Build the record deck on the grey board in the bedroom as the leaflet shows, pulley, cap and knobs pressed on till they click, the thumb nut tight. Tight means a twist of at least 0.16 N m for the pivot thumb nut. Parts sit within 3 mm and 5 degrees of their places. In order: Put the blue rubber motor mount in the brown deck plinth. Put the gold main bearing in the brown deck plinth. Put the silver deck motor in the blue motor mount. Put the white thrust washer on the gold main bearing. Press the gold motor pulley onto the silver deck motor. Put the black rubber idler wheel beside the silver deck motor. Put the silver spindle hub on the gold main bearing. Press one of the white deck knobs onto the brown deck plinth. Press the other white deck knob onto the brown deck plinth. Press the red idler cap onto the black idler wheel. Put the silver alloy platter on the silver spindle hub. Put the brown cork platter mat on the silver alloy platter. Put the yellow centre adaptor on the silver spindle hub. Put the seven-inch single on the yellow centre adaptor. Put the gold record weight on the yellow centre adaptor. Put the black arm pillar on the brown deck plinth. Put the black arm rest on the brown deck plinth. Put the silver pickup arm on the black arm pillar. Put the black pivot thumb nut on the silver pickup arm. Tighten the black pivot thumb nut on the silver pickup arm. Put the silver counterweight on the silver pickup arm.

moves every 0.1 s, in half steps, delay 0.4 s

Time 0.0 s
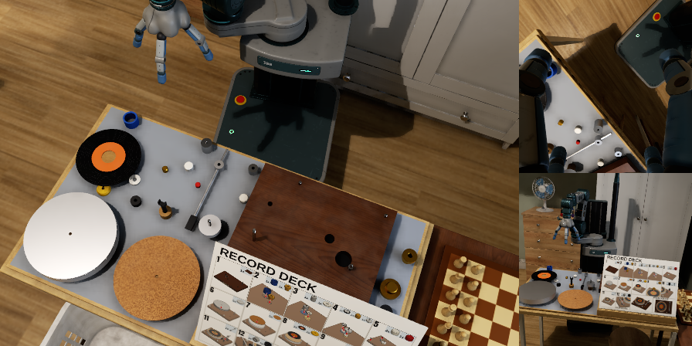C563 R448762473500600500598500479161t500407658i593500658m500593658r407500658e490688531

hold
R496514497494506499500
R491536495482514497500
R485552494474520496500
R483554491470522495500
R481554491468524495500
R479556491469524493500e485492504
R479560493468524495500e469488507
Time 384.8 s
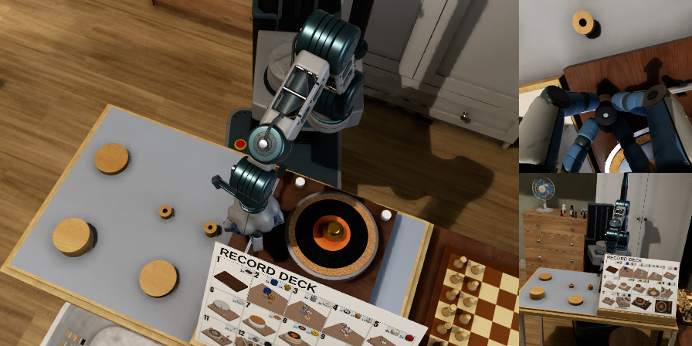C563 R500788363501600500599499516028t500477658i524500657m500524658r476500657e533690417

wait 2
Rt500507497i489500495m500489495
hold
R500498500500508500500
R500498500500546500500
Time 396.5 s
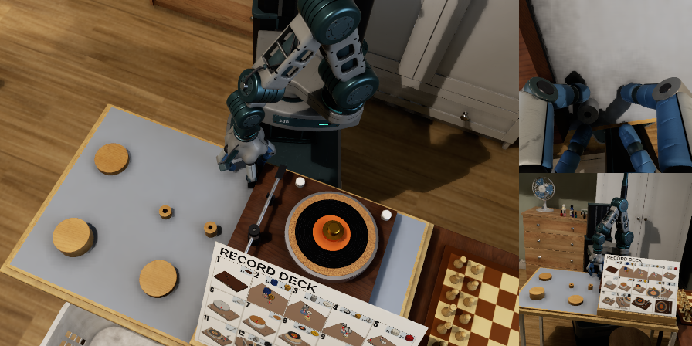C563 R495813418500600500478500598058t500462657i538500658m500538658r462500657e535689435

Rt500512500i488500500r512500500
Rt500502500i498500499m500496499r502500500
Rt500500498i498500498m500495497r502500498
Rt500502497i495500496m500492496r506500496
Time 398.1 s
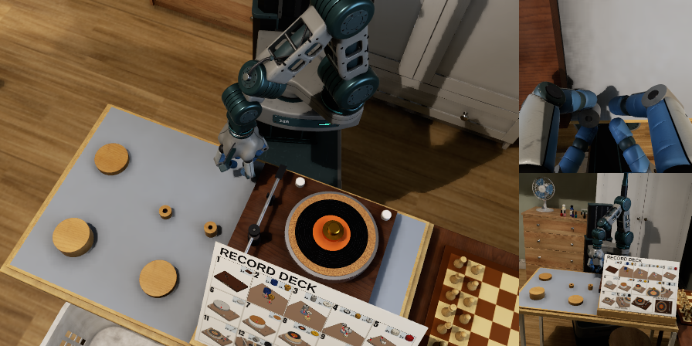C563 R491801414497600499463500593029t500473656i519500653m500520653r473500656e541687437

R466500458499454508500
R458500445499454508500r508499497
R451502426499456508500r508499497e462522468
R447502413497458508500r508499497
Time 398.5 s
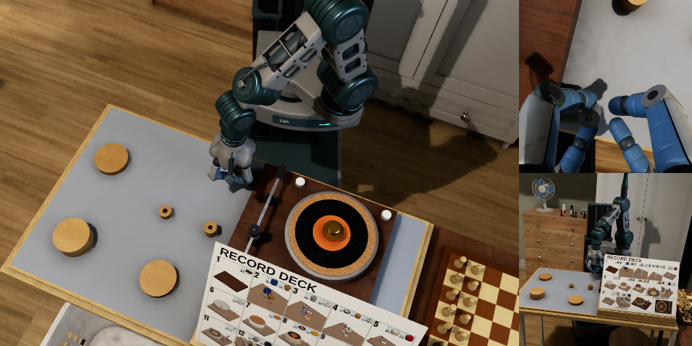C563 R485800407492600496434498575028t500473656i518500653m500519653r473500656e538688435

R448502407497458508500r508499497
R444502406497458508500r508498497
R444500406497458508500r508498497
R444496406497458508500r508498497
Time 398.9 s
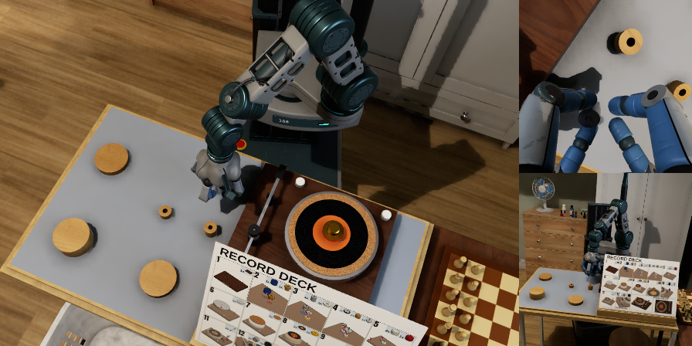C563 R475800392489599492411493545028t500473656i518500653m500519653r473500656e531691429

R441498410497458508500r508498497
R442502414497462508500r508498497
R454514430497472506500r508498497
R468528446497482504500r508498497
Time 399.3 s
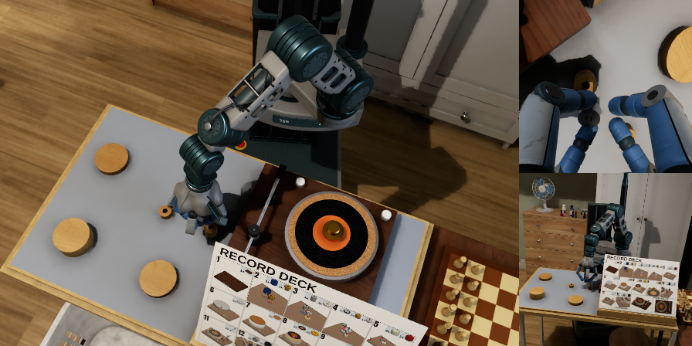C563 R463801373487598487402489516028t500473656i518500653m500519653r473500656e521697419

R479534464498490502500r508498497
R488530476r508498497
R494520487r508498497
R497512493r508498497
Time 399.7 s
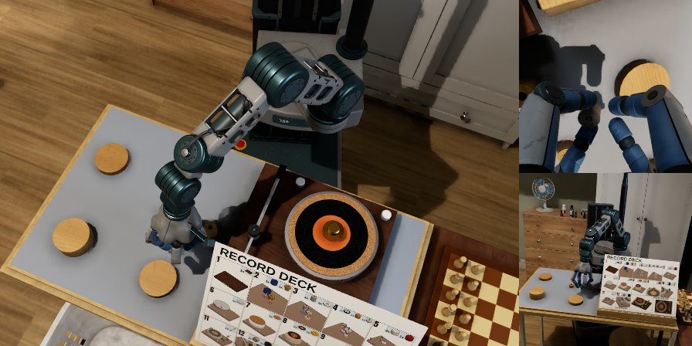C563 R453802357487598483401485493028t500473656i518500653m500519653r473500656e510703409

R498504498r508497497
Rr508497497
Rr508497497
Rr508497497
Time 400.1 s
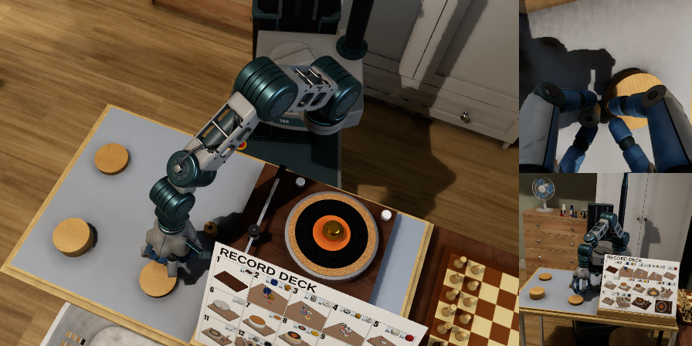C563 R450808351487598482402485488028t500473656i518500653m500519653r473500656e505708404

R500500500r508497497
R499506496r508497497
R495510491502500500500r508497497
R493508491r508497497
R493500491500500502500r508497497
R493492491495500503500r508497497
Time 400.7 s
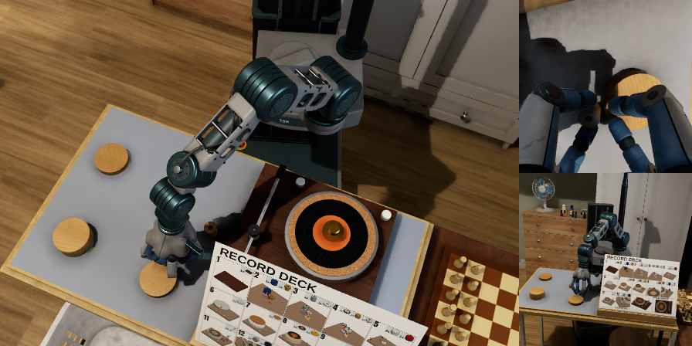C563 R449809351487597482402485489028t500473656i518500653m500519653r473500656e505709404

R493488491493500505500r508497497
R493488493486500510500r508497497
R495490493482500513500r508497497
R497494495481500515500r508497497
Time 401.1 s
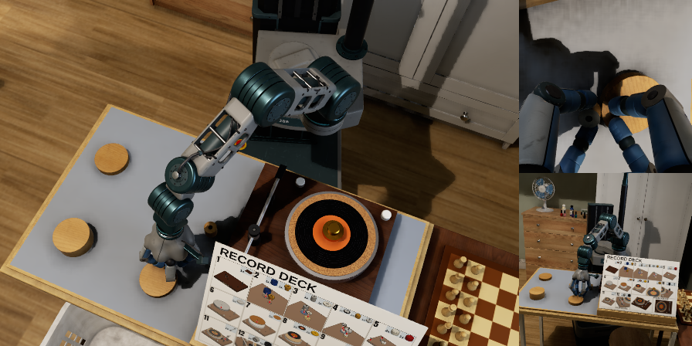C563 R448810349486597482402484489028t500473656i518500653m500519653r473500656e504710402

R497496495481500515500r508497497
R498498498479500515500r508497497e521500523
R498498500479500515500r508497497
R496500497482500513500r508497497
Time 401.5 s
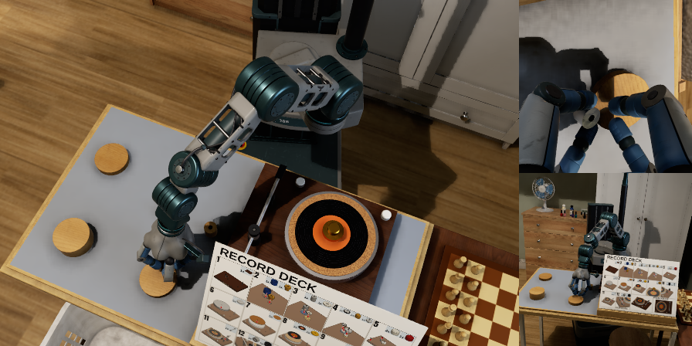C563 R447808347480594474403477490027t500473656i518500653m500519653r473500656e506708405

R493500493486500512500r508497497
R493502491488500510500r508497497
R493500491491500507500t500504499r506497498
R497500493493500503500t500501500r502499499
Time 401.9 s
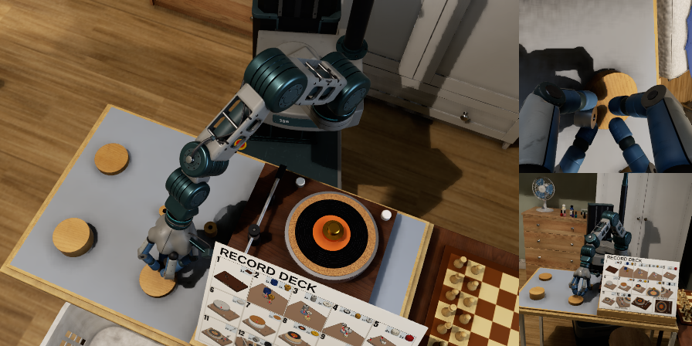C563 R446807346470587461406465494027t500473656i518500653m500519653r473500656e510708409

Rt500499500i501500500m500501500r499500500
R502496500t500497500i503500500m500503500r497500500
R500494502t500495500i506500501m500506501r495500500
Rt500492500i512500502m500512502r493500500
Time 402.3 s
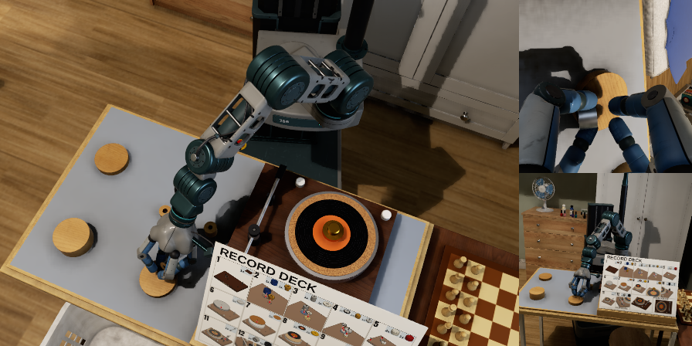C563 R445807345464581453409458498027t500473656i518500653m500519653r473500656e511708410

Rt500493500i513500503m500512503r493500500
Rt500496501i511500503m500511503r496500501
Ri508500503
Rm500504502r498500501
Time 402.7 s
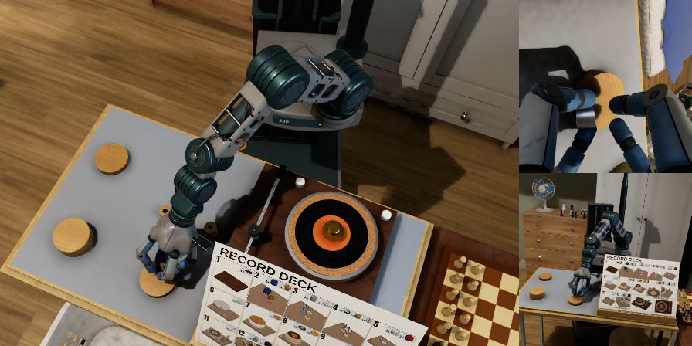C563 R444806344464580452409458498033t500470656i521500653m500521653r470500657e511708411

Rm500503501
Rt500499501
R502500498500494500500i501500500
R502498498500490502500t500505501i494500500m500494500r505500501
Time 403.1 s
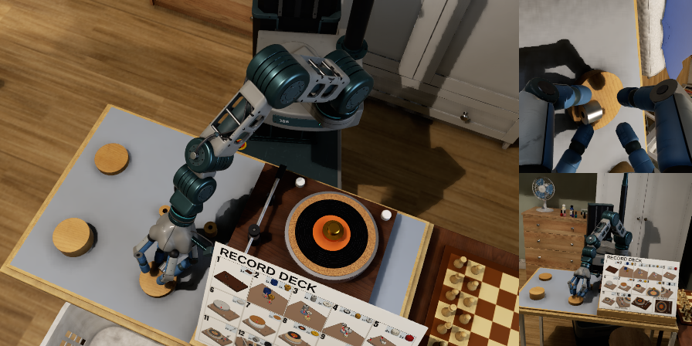C563 R444806344464580452409458498050t500464657i532500656m500533656r465500657e511708411

R500498498500492502500t500504500i497500500m500497500r503500500
Rt500505498i492500498m500492498r508500498
Rt500510496i486500495m500486495r514500495
Rt500505500i496500500m500496500r505500500
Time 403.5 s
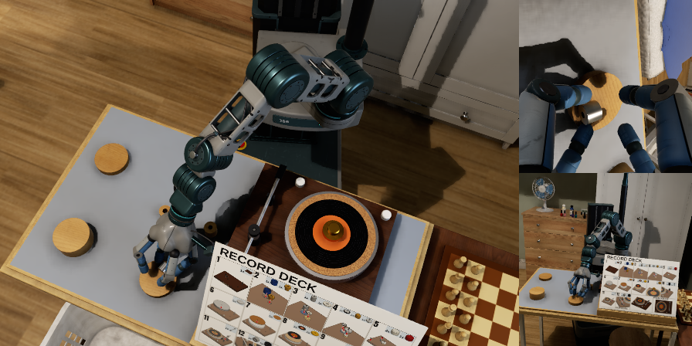C563 R445805344465580451409458496053t500464658i536500658m500536657r464500657e511708411

Rt500499501i498500501m500499501r499500501
Rt500495502i501500503m500501503r496500502
R500502500t500500501i502500501m500502501r501500500
R500504500t500506498i496500498m500496498r507500497
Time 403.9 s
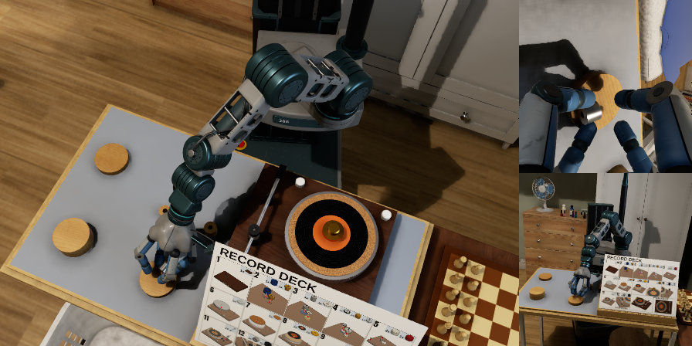C563 R445805344466580450410457494040t500470656i528500656m500529656r471500656e510708412

Rt500511496i490500495m500490495r514500495
Rt500510496i488500495m500488495r514500495
hold
hold
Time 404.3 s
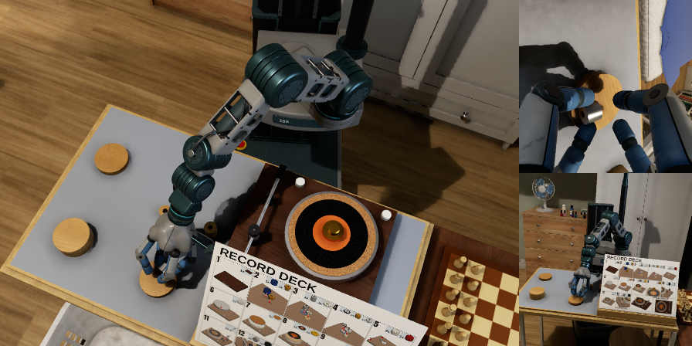C563 R445805344465580450410457494038t500469658i526500657m500527657r470500657e510708411

Rr512500495
hold
R500496500t500509497i498500499m500499499r514500494
R502470498m500498499r515500494
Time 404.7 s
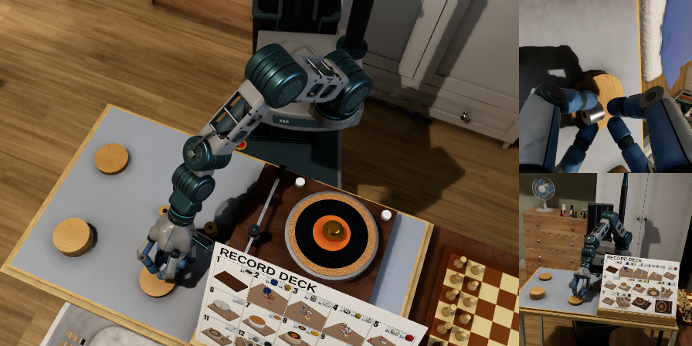C563 R445806344465580450410457494024t500473656i515500652m500516652r474500657e510708411

R512442500i498500499
R544434501500494500500
R575442501498488500500t500510496
R593452502498486500500
R598460505498484502500
